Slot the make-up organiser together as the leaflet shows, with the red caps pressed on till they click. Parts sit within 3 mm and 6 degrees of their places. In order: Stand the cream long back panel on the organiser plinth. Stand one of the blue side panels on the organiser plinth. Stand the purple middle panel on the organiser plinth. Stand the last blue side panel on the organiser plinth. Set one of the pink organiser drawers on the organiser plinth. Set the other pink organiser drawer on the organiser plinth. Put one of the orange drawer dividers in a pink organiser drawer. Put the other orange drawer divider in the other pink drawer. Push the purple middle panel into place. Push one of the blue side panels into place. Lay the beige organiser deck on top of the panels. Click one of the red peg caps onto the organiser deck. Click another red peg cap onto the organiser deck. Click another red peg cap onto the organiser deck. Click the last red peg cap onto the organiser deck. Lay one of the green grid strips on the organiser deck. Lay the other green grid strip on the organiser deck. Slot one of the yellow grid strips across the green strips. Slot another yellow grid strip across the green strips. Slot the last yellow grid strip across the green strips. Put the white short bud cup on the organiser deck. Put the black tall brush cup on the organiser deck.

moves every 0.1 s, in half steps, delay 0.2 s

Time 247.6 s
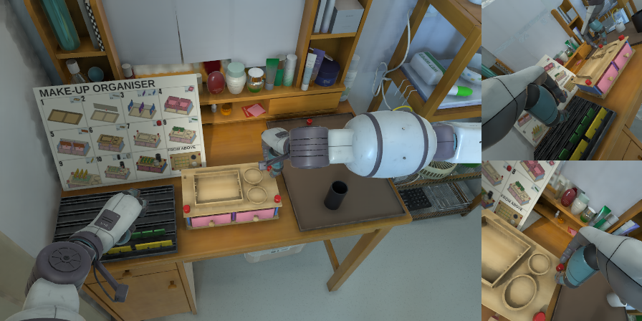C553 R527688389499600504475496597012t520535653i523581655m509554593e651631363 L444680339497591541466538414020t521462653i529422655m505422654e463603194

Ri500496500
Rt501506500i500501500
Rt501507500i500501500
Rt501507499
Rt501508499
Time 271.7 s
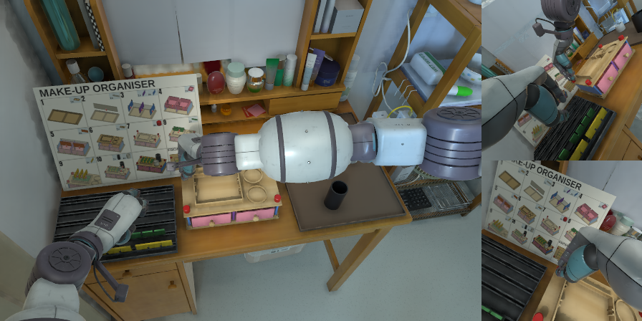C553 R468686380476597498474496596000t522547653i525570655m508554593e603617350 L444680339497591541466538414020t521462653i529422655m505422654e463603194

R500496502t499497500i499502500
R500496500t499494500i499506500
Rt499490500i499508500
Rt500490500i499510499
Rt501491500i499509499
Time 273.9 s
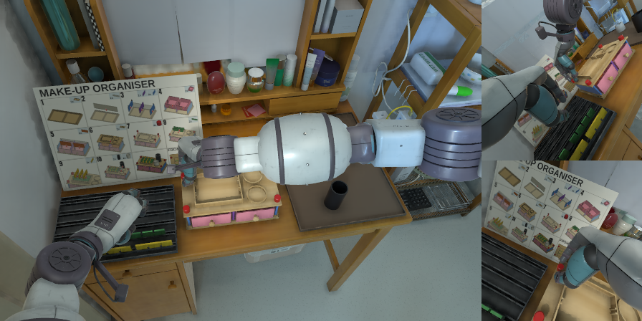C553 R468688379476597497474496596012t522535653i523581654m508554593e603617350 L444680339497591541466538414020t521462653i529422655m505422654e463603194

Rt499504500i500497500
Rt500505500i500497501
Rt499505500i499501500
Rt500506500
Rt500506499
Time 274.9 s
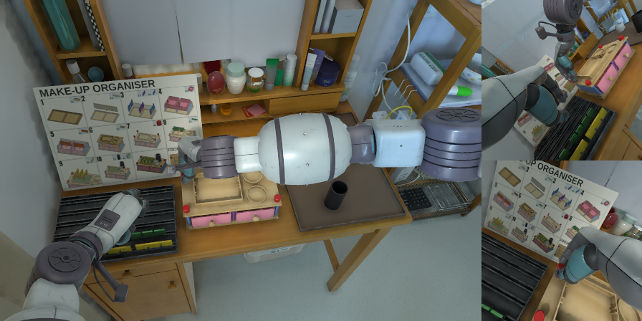C553 R468688379476597497474496596003t522543654i523579655m508554593e603617350 L444680339497591541466538414020t521462653i529422655m505422654e463603194

Rt500510497
Rm500500496
Rm500500496
Rm500500496
Rm500500496
hold
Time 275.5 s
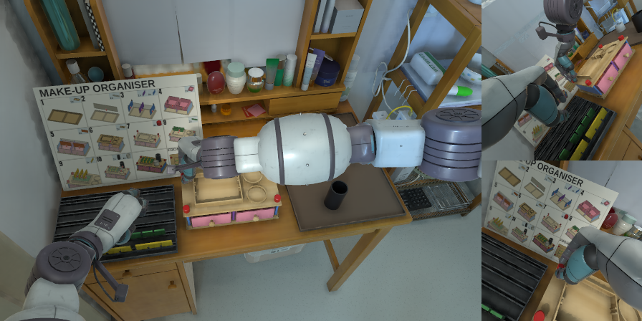C553 R468688380476597498474496596002t522544653i524577655m508554587e603617350 L444680339497591541466538414020t521462653i529422655m505422654e463603194

Rm500500496
hold
Rm500500496
hold
Rm500501498
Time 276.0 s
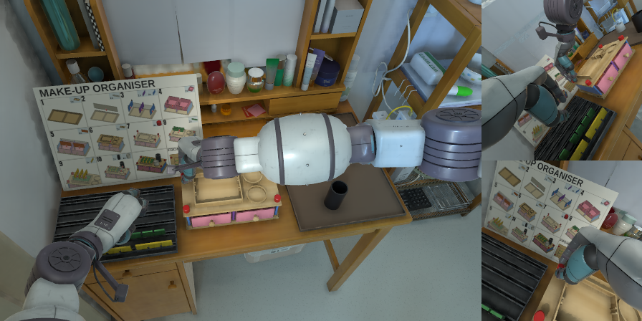C553 R468688380476597498474496596001t522544653i523577655m509554581e603617350 L444680339497591541466538414020t521462653i529422655m505422654e463603194

Rt500511497i501492498m500502499
R503502504t501511497i502491498
R501498504t501512496
R501498504i502490497
Ri501490497
hold
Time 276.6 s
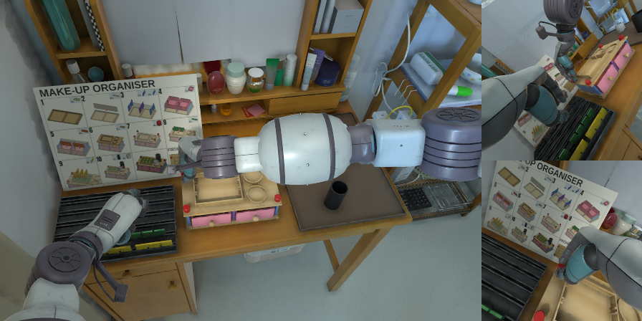C553 R468688380476597498474496596002t522544653i524577655m509556579e603617350 L444680339497591541466538414020t521462653i529422655m505422654e463603194

hold
hold
R500496502
R500492502
hold
R500496500
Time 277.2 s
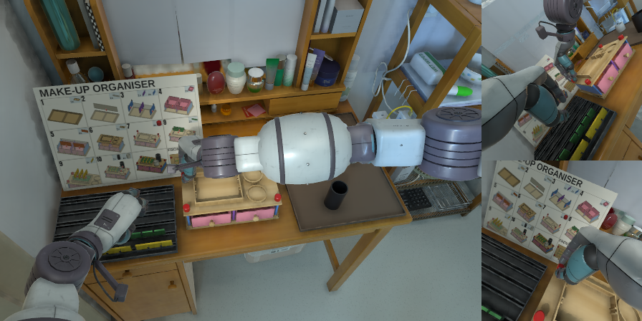C553 R468688380476597498474496596002t522544653i524577655m509556579e603617350 L444680339497591541466538414020t521462653i529422655m505422654e463603194

hold
hold
R500500500
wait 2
Le504508499
Le511524494
Le517540493
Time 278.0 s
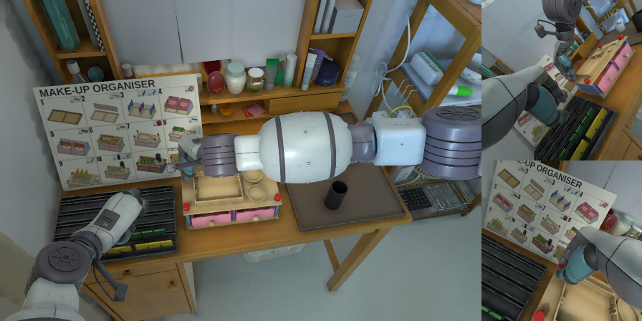C553 R468687380476597498474496596002t522544653i524577655m509556579e603617350 L444680339497591541466538414020t521462653i529422655m505422654e464603194

Le521548493
Rt501510497i501492497 Le525550494
Rt501512497i501491497 Le528554497
Le530558499
Le533562503
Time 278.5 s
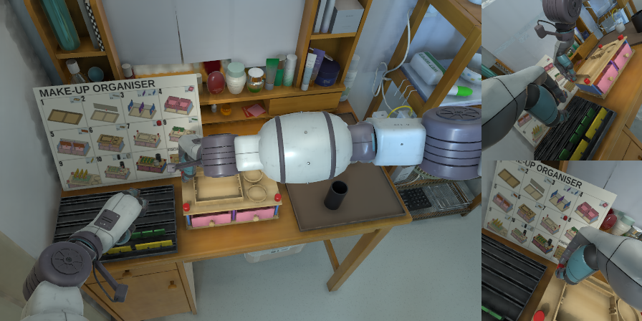C553 R468687380476597498474496596002t522544653i524577654m509556579e603617350 L444680339497591541466538414020t521462653i529422655m505422654e468613192

Le537564506
Le540564510
Le543566515
Le546568519
Le549568525
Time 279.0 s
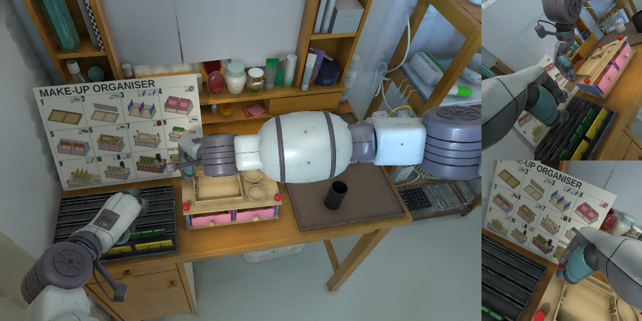C553 R468687380476597498474496596002t522544653i524577654m509556579e603616350 L444680339497591541466538414020t521462653i529422655m505422654e480633194

Le550566530
Le550564534
Le544552533
hold
hold
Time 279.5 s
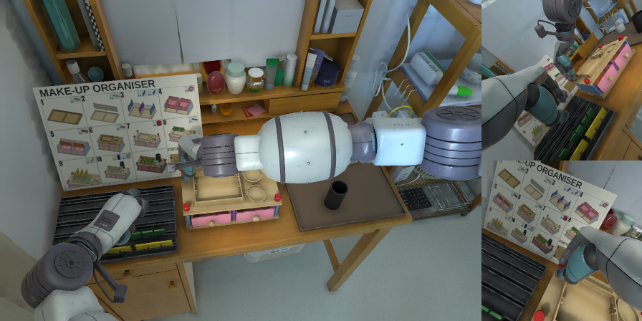C553 R468687380476597498474496596002t522544653i524577654m509556579e603617350 L444681339497591541466538414020t521462653i529422655m505422654e491647200

hold
hold
hold
R500502502 L484506501494494501500t500499500i500502500m500501500
R500506502 L464514500490488500500i500501500m501500500
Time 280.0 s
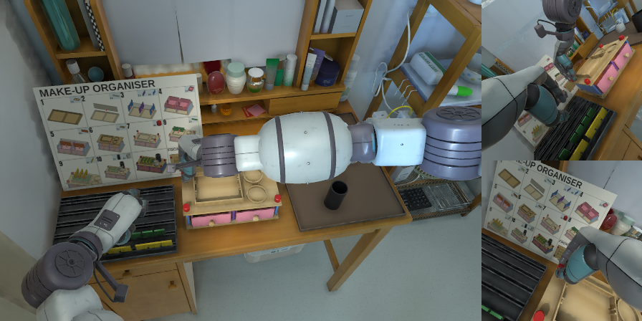C553 R468687380476597498474496596002t522544653i524577654m509556579e603617350 L444680339497591541466538414020t521462653i529422655m505422654e493651202

R500508500 L441520499483480497500t501496499i500503499m500501500
R500510500t502509497i501493498 L425528500479474495500t500499500i501502500
R498504502t500503499i500498499 L417530499477470496500i500501500m500499500
Rt500499500i500501500 L417532499477470496500t500497500i500502500m500501500
R500500502 L415532500477470494500t501493498i500505498m500502499
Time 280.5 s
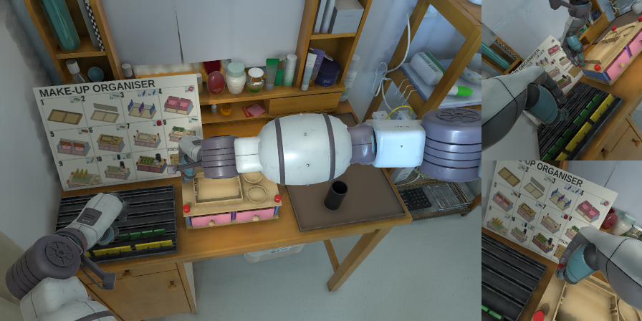C553 R468688380476597498474496596002t522544653i524577654m509556579e603617350 L431686338494596527482526405016t521460653i530425654m506423654e488647206

Ri500501500 L415534500476470492500t500499500i500501500m500501500
R500498502t500499500i500501500 L421534499478472491500m500499500
R500494500t500498500i499503500 L431532499483474493500t499500500i500500501m500500501
R504478499502498498500t500497500 L449526500487482496500t500501501i500499501
R514460498502496498500i500501500 L468520501491488497500i500500499m501500500
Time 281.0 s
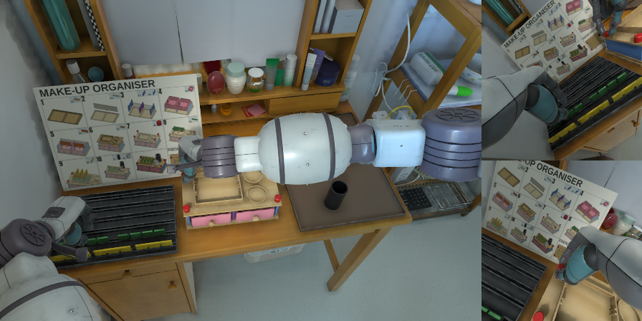C553 R468688380476597498474496596006t522541654i524579654m509556579e603617350 L409695337498600506508506401013t522458653i530426654m506423654e481640220

R545454491506490497500t500496499m500499505e552484546 L486510500i500498500m500502500
R579462485509486494500m500500507e583488564 Li500499500
R601472484511484494500t500497500e600494565
R606484481511482492500m500500505e602496556
R606490481513482492500m500500504e601492548
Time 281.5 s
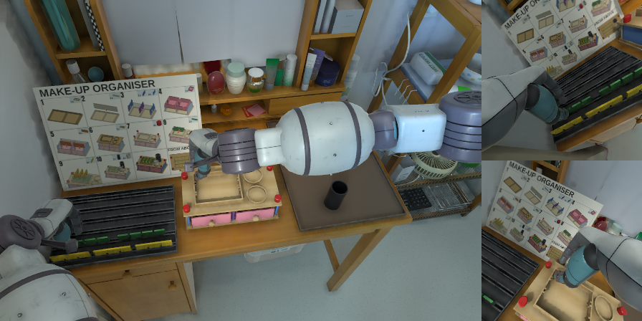C553 R483678378479598503465490593012t522536653i523581654m509556585e619614362 L403699337500600501516500401013t521459654i530425655m506425655e479638227

R606496481513482492500e600490543
R608498480511482492500i500500501m500500503e601490538 L500502500498498500500
R608500480511482494500m500500503e602490532
R608502480511482494500e601488526 L502498500500500500500
R610504480511482494500m500500502e601486522 L500500500
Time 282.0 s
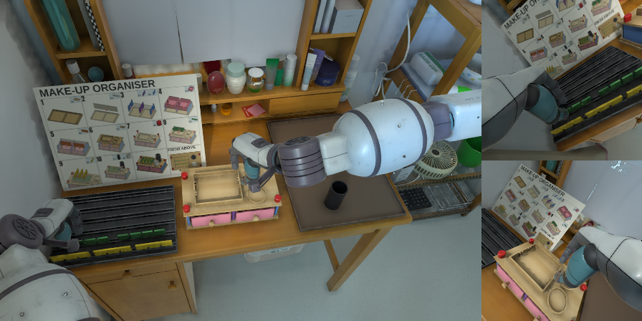C553 R508676374483598512452481585013t521535653i523581655m509555589e641613371 L403699337500600500517500401013t521459654i530425655m506425655e479638227

R608504480514482496500m500499502e602486518
R608504480514482496500e605486511
R608506480514482496500e606486507
R610506480514482498500e608484501
R612510478512482498500e611486496
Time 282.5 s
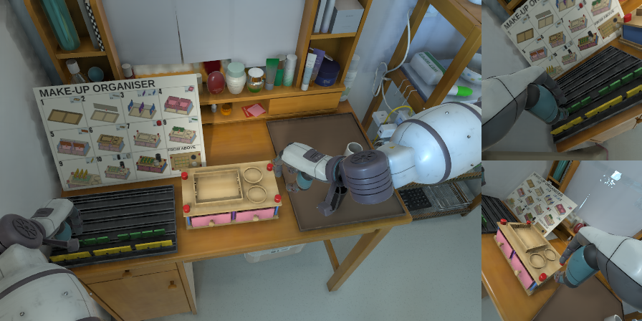C553 R540676369483596523437471572012t521535653i523581655m509555593e674609377 L403699337500600500516500401013t522459654i530425655m506425655e479638227

R608506480512482498500e612484490
R602508481512484498500e605484485
R591508485512486500500e596484480
R567508489508490501500
R543506493504492499500
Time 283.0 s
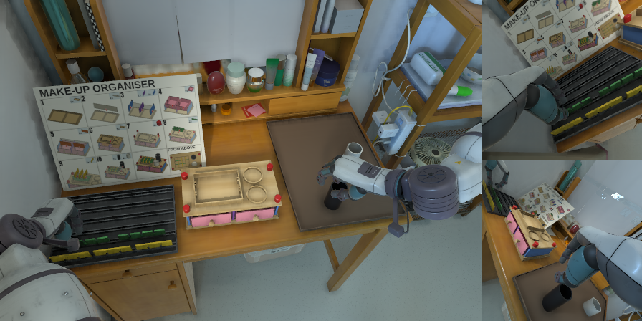C553 R565678365480593531428464559012t521535653i523581655m509555593e697606375 L403699337500600500516500401013t522459654i530425655m506425655e479638227

R521504495
R506502499
R500502500500500500500
hold
R500500500
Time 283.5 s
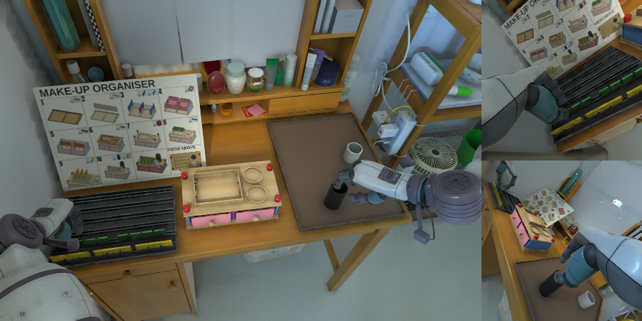C553 R573679363478592533425462554012t521535653i523581655m509555593e709604372 L403699337500600500516500401013t522459654i530425655m506425655e479638227

hold
hold
hold
L502514498
L502528498
L502534498
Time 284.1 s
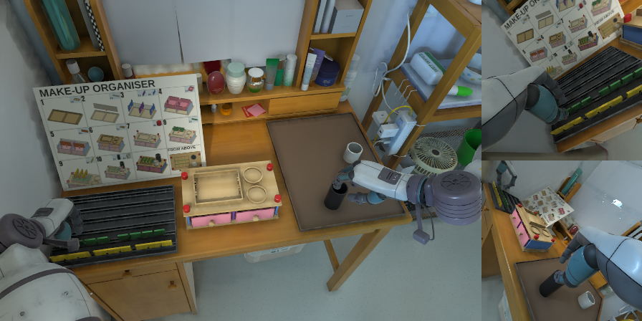C553 R573679363478592533425462554012t521535653i523581655m509555593e709604372 L403699337500600500516500401013t522459654i530425655m506425655e479638227

L502526500t500497500i500502500m500502500
L500516500t500494500i500505500m500505500
L500508500i500505500m500505500
Lt500494500i500506500m500505500
Lt500495500i500506500m500505500
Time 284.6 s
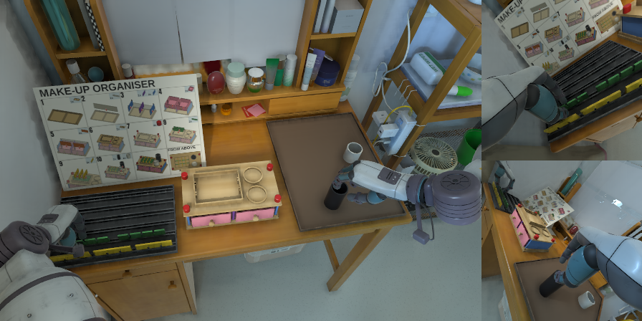C553 R573679363478592533425462554012t521535653i523581655m509555593e709604372 L404705336500600500516500401009t522456654i530427655m506427655e480640228

Lt500499500i500504500m500503500
Lt500495498i500503498m500501499
Lt501490496i500504497m500501498
Lt501487495i500506497m500502498
Lt501489496
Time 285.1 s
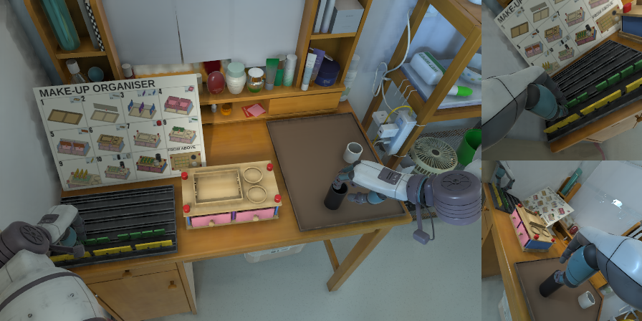C553 R573679363478592533425462554012t521535653i523581655m509555593e709604372 L404705336500600500516500401001t521454654i530432655m506432655e480640228

Lm501504499
hold
hold
hold
hold
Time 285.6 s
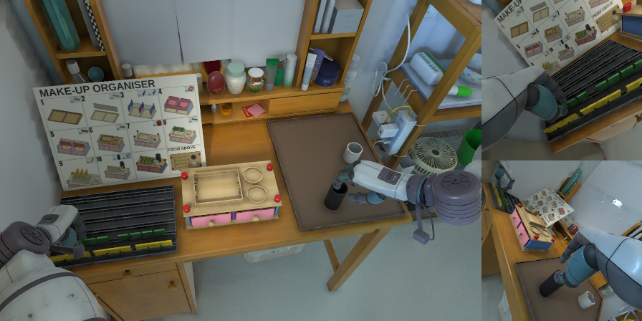C553 R573679363478592533425462554012t521535653i523581655m509555593e709604372 L404706336500600500516500401000t522451653i530432655m506431655e480640228

L502478502
L509454503
L529434514
L556430523
L576434534e507508483
L587446539
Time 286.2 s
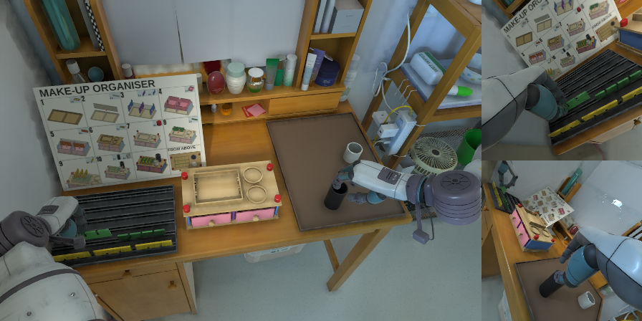C553 R573679363478592533425462554012t521535653i523581655m509555593e709604372 L410694339499600500516500401000t522451653i530432655m506431655e479639224

L594458542
L596464543
L598470543500502498500
L600474545
L598476545
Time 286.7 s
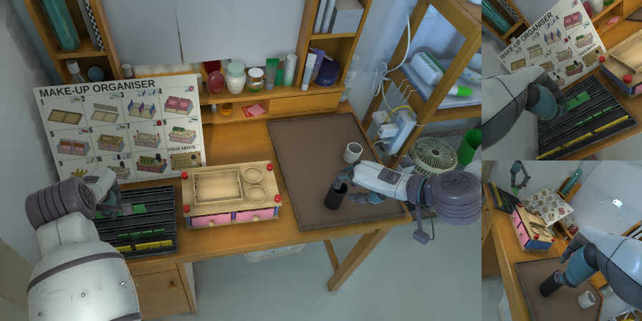C553 R573679363478592533425462554012t521535653i523581655m509555593e709604371 L432683349499600500516500401000t522451653i530432655m506431655e482642222

L600480545
L600484545
L600488545
L600492545
L600496545e535530539
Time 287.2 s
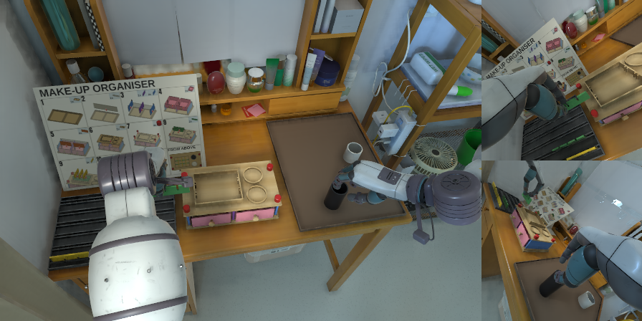C553 R573679363478592533425462554012t521535653i523581655m509555593e709604371 L459677361499600500516500401000t522451653i530432655m506431655e487647227

L594502542
L583506537m500504497
L559514527
L537518516502502500500
L515514506
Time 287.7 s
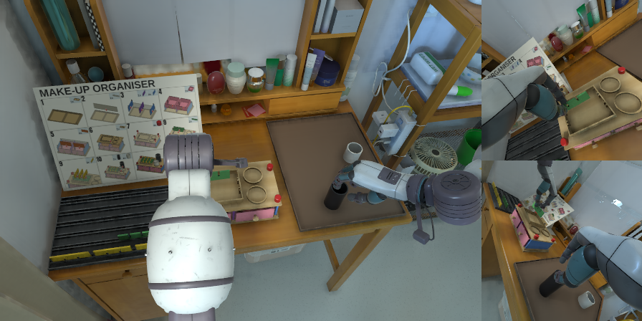C553 R573679363478592533425462554012t521535653i523581655m509555593e709604372 L483677371499600500516500401000t522451653i530432655m506431654e495654237

hold
L500500500
L500500500
hold
hold
hold
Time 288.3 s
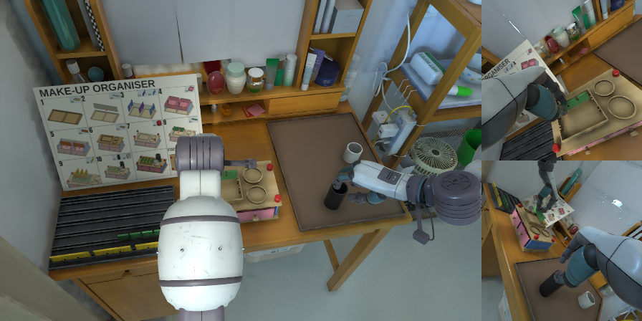C553 R573679363478592533425462554012t521535653i523581655m509555593e709604371 L486680373500600501515501401000t522451653i530432655m506431654e497656238

hold
L502504502502500502500
L507508503505502503500t502491497i499508497m500504499
L509510503507502503500
L507506503506502501500
hold
L500502502
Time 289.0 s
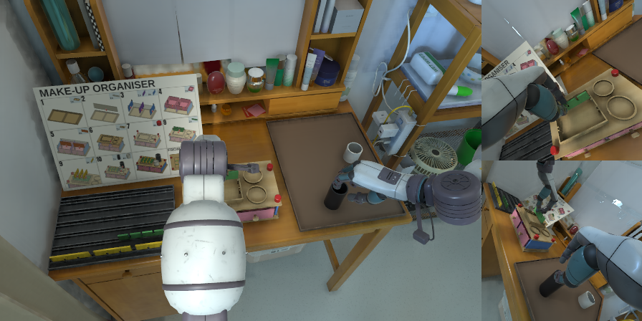C553 R573679363478592533425462554012t521535653i523581655m509555593e709604371 L487681373498600504514504401000t522452653i530432654m506432654e498657236

L500506500
L500510500
L500508500
L502506500
L500506500502500498500
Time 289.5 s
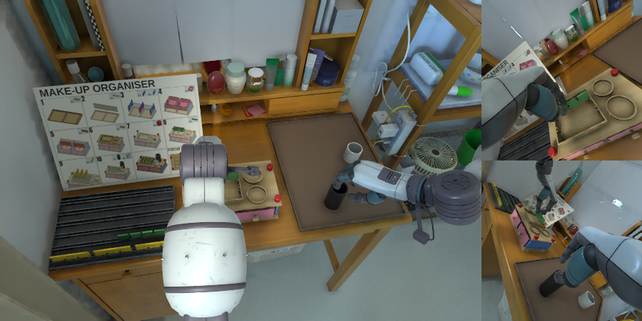C553 R573679363478592533425462554012t521535653i523581655m509555593e709604371 L487683374498600505514505401000t522452653i529432654m506432654e499657236

L498508500501500496500
L498508500
L498508500500500498500
hold
hold
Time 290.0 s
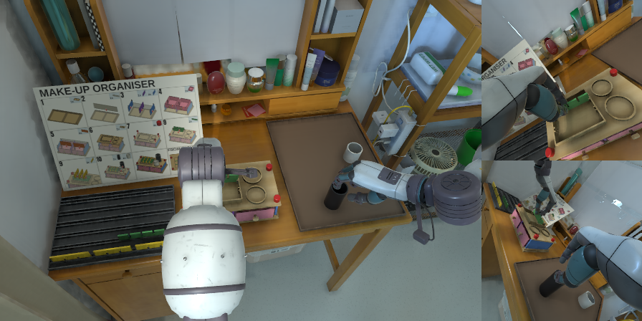C553 R573679363478592533425462554012t521535653i523581655m509555593e709604371 L487684374500600505514505401000t522452653i529432654m506432654e499658235

L500502500
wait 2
L498496500501500496500
L498488498503500491500
L494484499504500485500
L494486499503502481500
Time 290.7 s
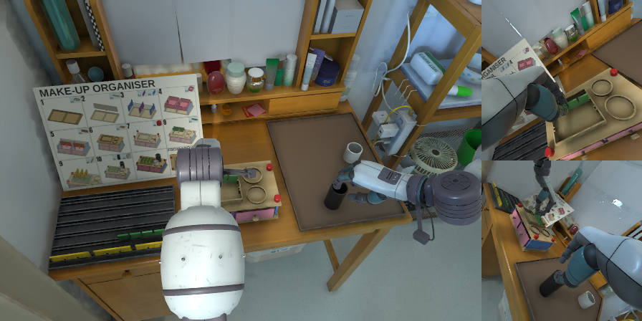C553 R573679363478592533425462554012t521535653i523581655m509555593e709604371 L487684374502600506514505401000t522452653i529432654m506432654e499658235

L494490499503502483500t500490497
L496494499502502489500
L498498500501500494500
hold
hold
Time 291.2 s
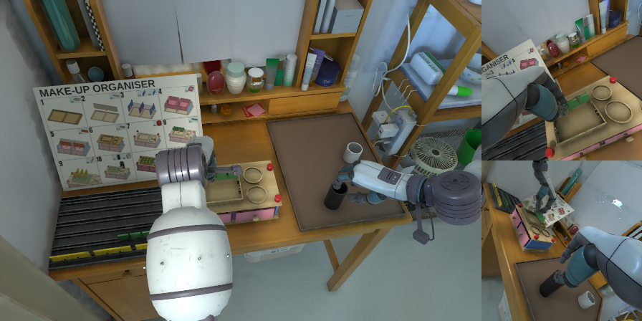C553 R573679363478592533425462554012t521535653i523581655m509555593e709604371 L486681374515599508514506401000t522452653i529432654m506432654e498657235

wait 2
L502500500500500502500
L502500502499500504500
L504502501499500504500
L502502502499500504500
L502502502
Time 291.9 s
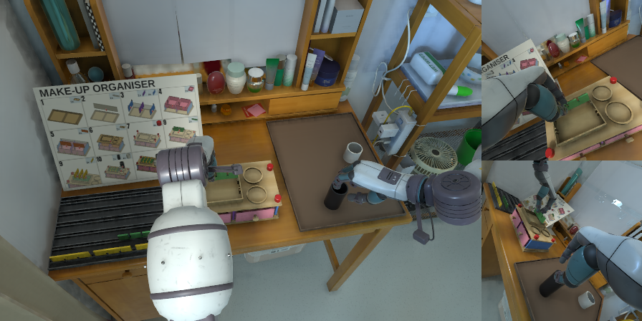C553 R573679363478592533425462554012t521535653i523581655m509555593e709604372 L487681374514599508514506401000t522452653i529432654m506432654e498657235

hold
L500504500
L500508500
L502508500
L502506500500500498500
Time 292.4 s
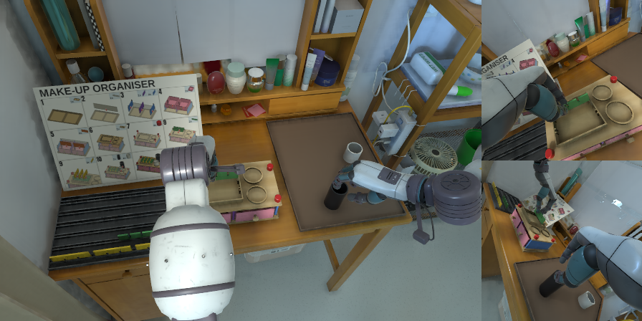C553 R573679363478592533425462554012t521535653i523581655m509555593e709604371 L487682374512599507514506401000t522452653i529432654m506432654e498657235

L500506500499500496500
L498508500501500496500
L498512498501500496500
L498514498
hold
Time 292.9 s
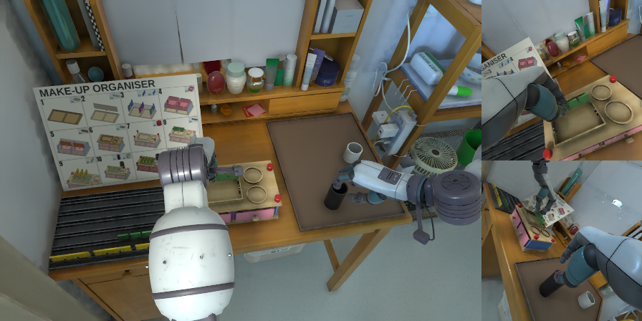C553 R573679363478592533425462554012t521535653i523581655m509555593e709604371 L487683374515599508514506401000t522452653i529432654m506432654e499657235

L500504502
hold
hold
L500490500
L500482498
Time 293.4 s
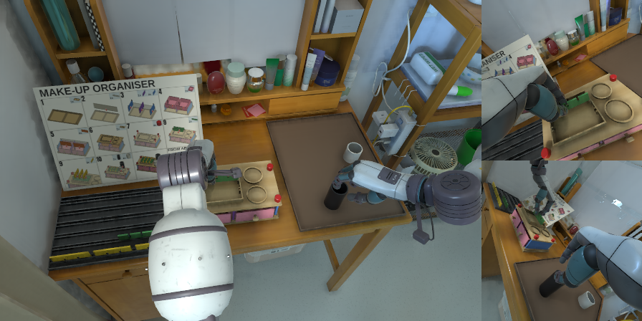C553 R573679363478592533425462554012t521535653i523581655m509555593e709604372 L487685374515599508514506401000t522452653i529432654m506432654e499658235

hold
hold
L500500500t499490497i500507498
hold
hold
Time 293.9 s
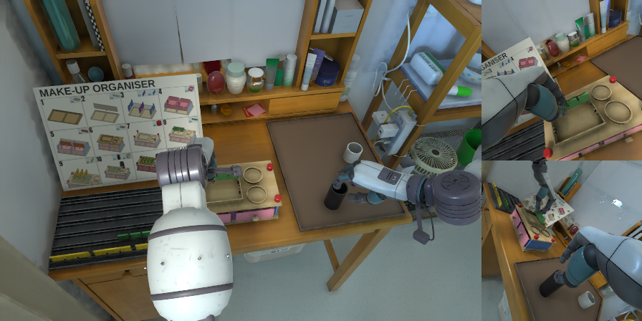C553 R573679363478592533425462554012t521535653i523581655m509555593e709604371 L487683374515599508514506401000t522452653i529432654m506432654e499657235

hold
L500500500500498502500
L500498500499498504500
L502498500499500504500
hold
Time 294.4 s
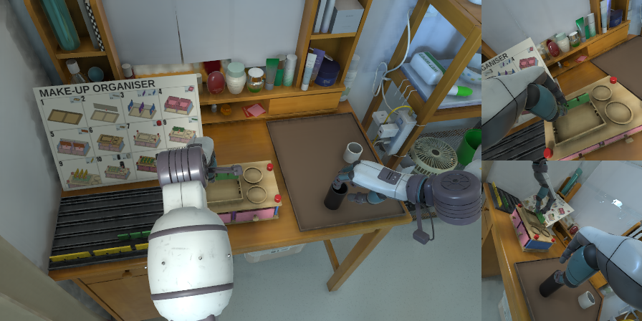C553 R573679363478592533425462554012t521535653i523581655m509555593e709604371 L487682374514599508515506401000t522452653i530432655m506432654e499657235

L500506500
L500508500
L502508500
L502506500500500498500
L500508500501500496500
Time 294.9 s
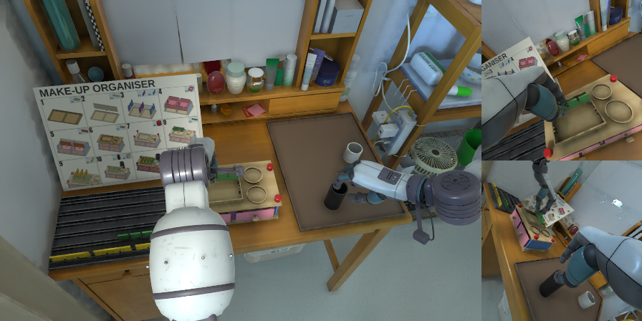C553 R573679363478592533425462554012t521535653i523581655m509555593e709604371 L487683374513599508514506401000t522452653i530432655m506432654e499657235

L498508500501500496500
L498510500
L498512500
hold
hold
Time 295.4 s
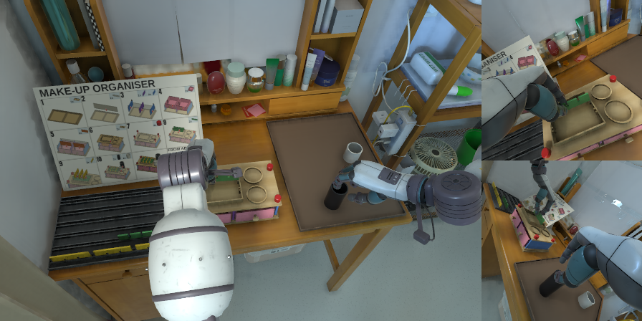C553 R573679363478592533425462554012t521535653i523581655m509555593e709604371 L487684374515598508514506401000t521452653i530433655m506432654e499658235

hold
hold
hold
hold
L500494500500500502500t502490497
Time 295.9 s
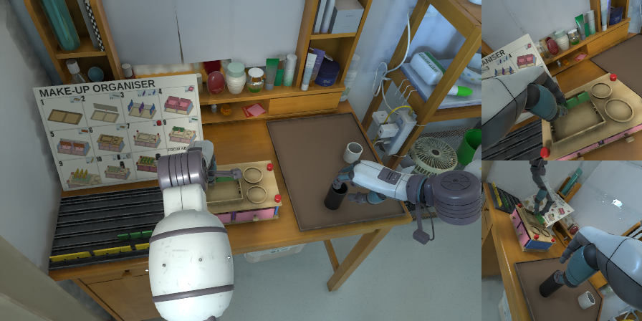C553 R573679363478592533425462554012t521535653i523581655m509555593e709604372 L487685374515598508514506401000t521452653i530433655m506432654e499658235

L502486500503498506500
L502484500504498510500
L504490497502498510500
L502494500501498506500
hold
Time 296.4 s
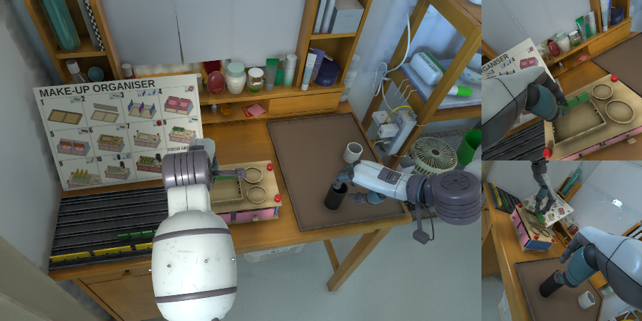C553 R573679363478592533425462554012t521535653i523581655m509555593e709604371 L487683374510599510515508402000t521452653i530432655m506432654e500658234

hold
hold
hold
L500502500498500502500
L498506502
L498504502498500502500
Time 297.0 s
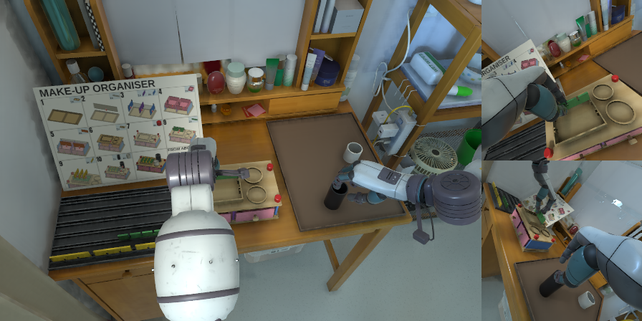C553 R573679363478592533425462554012t521535653i523581655m509555593e709604371 L487683374509599510516509402000t521452653i530432655m506432654e500658233

L498502500
L500504500
L500508500
L502508500
L500506500502500498500
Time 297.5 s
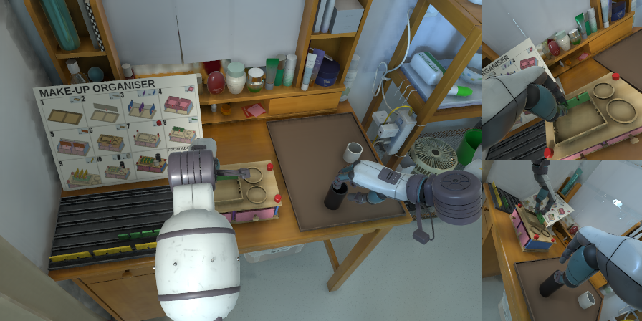C553 R573679363478592533425462554012t521535653i523581655m509555593e709604372 L487684374507599509516508402000t521452653i530432655m506432654e500658234

L500508500501500496500
L498508500501500496500
L498512500499500496500
L498516500
hold
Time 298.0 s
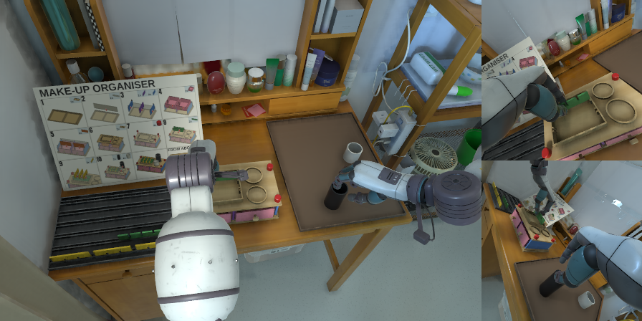C553 R573679363478592533425462554012t521535653i523581655m509555593e709604371 L487685374510599510516508402000t521452653i530433655m506432654e500658234

hold
hold
hold
L500496500
L500492500498502498500
L500490500
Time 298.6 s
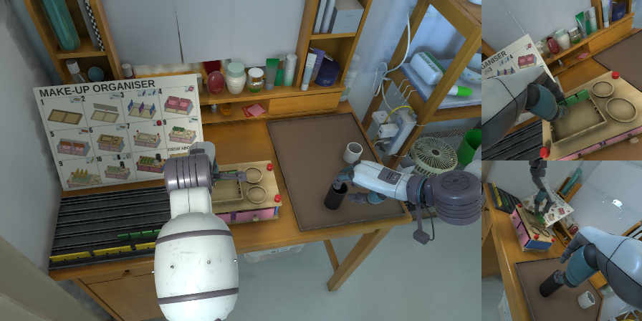C553 R573679363478592533425462554012t521535653i523581655m509555593e709604372 L487687374511599509516508402000t522452653i530433655m506432654e500659234

L498492502498502498500
L500496500498502498500
L500498500
R500500500
hold
